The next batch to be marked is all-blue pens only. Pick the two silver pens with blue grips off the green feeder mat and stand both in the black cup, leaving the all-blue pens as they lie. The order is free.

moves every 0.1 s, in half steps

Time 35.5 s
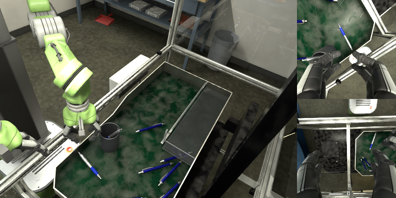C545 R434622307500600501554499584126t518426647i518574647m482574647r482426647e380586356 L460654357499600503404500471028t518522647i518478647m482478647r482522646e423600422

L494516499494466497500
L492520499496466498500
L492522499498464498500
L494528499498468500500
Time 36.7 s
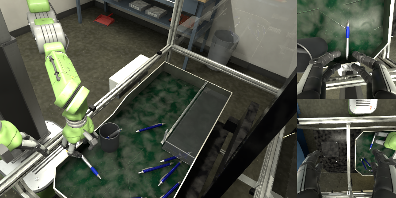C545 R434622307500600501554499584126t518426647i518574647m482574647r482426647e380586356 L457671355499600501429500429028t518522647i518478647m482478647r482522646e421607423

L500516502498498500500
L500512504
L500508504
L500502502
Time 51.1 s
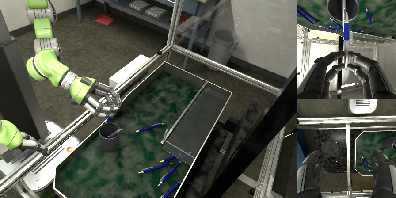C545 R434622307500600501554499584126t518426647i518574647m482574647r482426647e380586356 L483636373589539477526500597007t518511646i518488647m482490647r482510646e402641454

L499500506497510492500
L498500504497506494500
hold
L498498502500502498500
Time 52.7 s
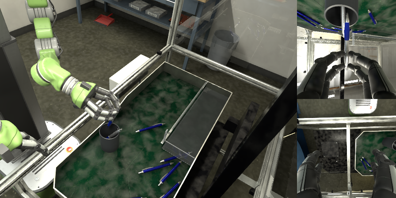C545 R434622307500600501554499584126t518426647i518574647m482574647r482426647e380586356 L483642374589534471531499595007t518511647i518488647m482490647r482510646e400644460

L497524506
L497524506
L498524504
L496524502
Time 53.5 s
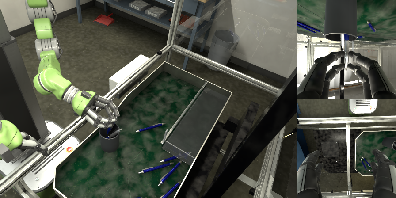C545 R434622307500600501554499584126t518426647i518574647m482574647r482426647e380586356 L482653374589534471531500595007t518511647i518488647m482490647r482510646e399647463

L499522506
L500518504
L498512504
L498508504
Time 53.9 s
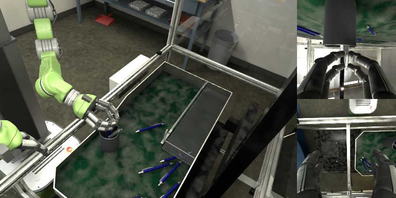C545 R434622307500600501554499584126t518426647i518574647m482574647r482426647e380586356 L482657375590534471531500595007t518511647i518488647m482490647r482510646e399647464

hold
hold
hold
L500504502
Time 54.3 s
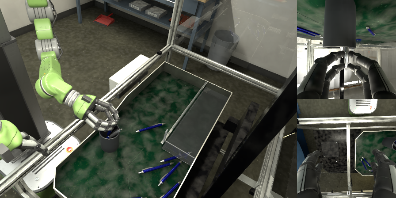C545 R434622307500600501554499584126t518426647i518574647m482574647r482426647e380586356 L482658375589534471531500595007t518511647i518488647m482490647r482510646e399647464

L498508502
L498508502
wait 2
Lt500495498i500508497m500508497r500493497
Lt500498499i500503499m500503499r500498499
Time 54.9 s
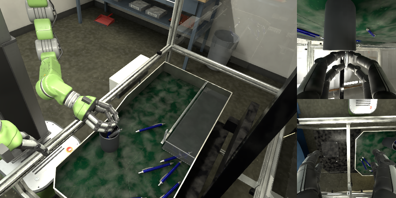C545 R434622307500600501554499584126t518426647i518574647m482574647r482426647e380586356 L482659375589534471531500595007t518511647i518488647m482490647r482510646e399648464

Lt500501500i500499500m500499500r500501500
Lt500501500i500499500r500501500
Lt500502500i500498500m500498500r500501500
Lt500502500i500498500m500498500r500502500
Lt500505500i500495500m500494500r500506500
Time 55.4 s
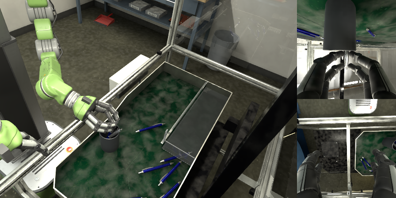C545 R434622307500600501554499584126t518426647i518574647m482574647r482426647e380586356 L482659375589534471531500595012t518514647i518486647m482487647r482512646e399648464

Lt500508500i500492500m500491500r500509500
Lm500492500r500508500
hold
hold
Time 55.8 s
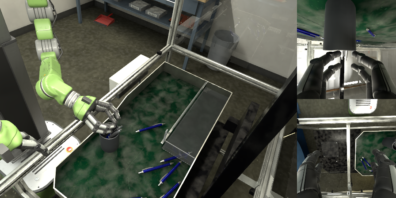C545 R434622307500600501554499584126t518426647i518574647m482574647r482426647e380586356 L482659375589534471531500595027t518521647i518478647m482479647r482521646e399648464

hold
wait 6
L498496502
L498494504t500502500i500498500m500498500r500502500
L498488504t500508500i500493500m500492500r500508500
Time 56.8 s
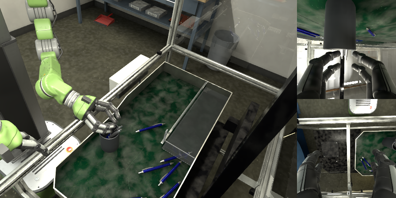C545 R434622307500600501554499584126t518426647i518574647m482574647r482426647e380586356 L482659375589534471531499595030t518523647i518477647m482477647r482523647e398648464

L498482504t500513500i500487500m500487500r500513500
L496474504t500516500i500484500m500483500r500517500
L496470504t500517500i500482500m500482500r500518500
L496466504t500518500i500481500m500482500r500519500
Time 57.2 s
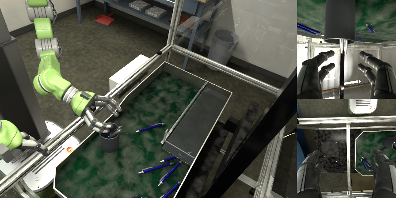C545 R434622307500600501554499584126t518426647i518574647m482574647r482426647e380586356 L481653375589534471531500595068t518543647i518459647m482458647r482542647e398647464

L495466506t500518500i500481500m500482500r500519500
L493466505500500502500t500518499i500481499m500481499r500518499
L493466505502500504500t500516499i500482499m500481499r500518499
L493466507501502508500t500514500i500482499m500482499r500518500
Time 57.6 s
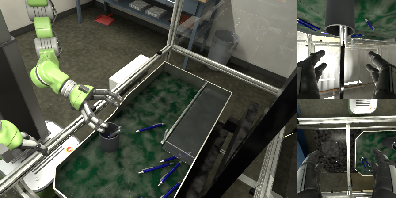C545 R434622307500600501554499584126t518426647i518574647m482574647r482426647e380586356 L480647376589536471531500595114t518565647i518435647m482435647r482565646e399645464

L493466509503502508500
L497466512503502508500t500506500
L498466514503500508500t500504499
L498466516503500508500
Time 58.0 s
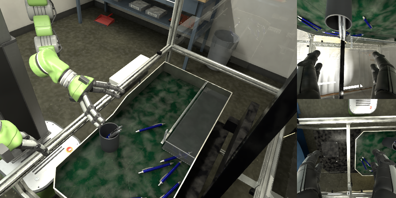C545 R434622307500600501554499584126t518426647i518574647m482574647r482426647e380586356 L479640378586542471532500595126t518574646i518426646m482426646r482574647e399643463

L498466518503502508500t500501500
L498468518503502508500
L500468518503502508500
L500470518503500508500
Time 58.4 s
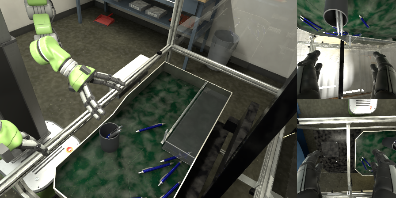C545 R434622307500600501554499584126t518426647i518574647m482574647r482426647e380586356 L479634381583548471534500594126t518574647i518426646m482426646r482574647e400640462

L500468518503500508500
L500466522503502508500
L501466526501502508500
L501470526501502506500
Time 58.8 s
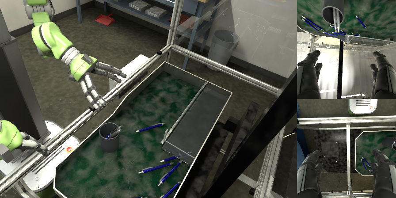C545 R434622307500600501554499584126t518426647i518574647m482574647r482426647e380586356 L479627386579553470535500594126t518574647i518426646m482426646r482574647e401638461

L501476524503500506500
L502482522503500506500
L502486516
L501490512502500504500
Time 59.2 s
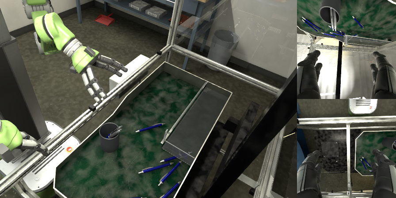C545 R434622307500600501554499584126t518426647i518574647m482574647r482426647e380586356 L480624389577556471535500594126t518574647i518426646m482426646r482574647e402636461

L501492508
L499494506
hold
hold
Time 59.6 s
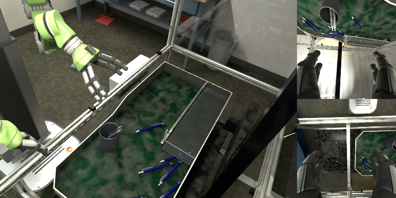C545 R434622307500600501554499584126t518426647i518574647m482574647r482426647e380586356 L480623390577558471535500594126t518574647i518426646m482426646r482574647e402635461

hold
hold
hold
hold
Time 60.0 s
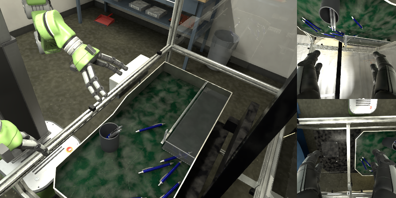C545 R434622307500600501554499584126t518426647i518574647m482574647r482426647e380586356 L480623390577558471535500594126t518574647i518426646m482426646r482574647e402635461

hold
hold
hold
hold
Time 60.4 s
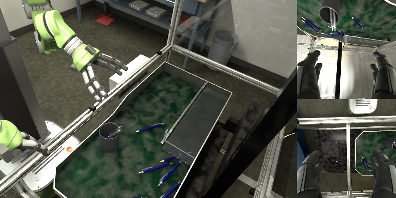C545 R434622307500600501554499584126t518426647i518574647m482574647r482426647e380586356 L480623390577557471535500594126t518574647i518426646m482426646r482574647e402635461

done
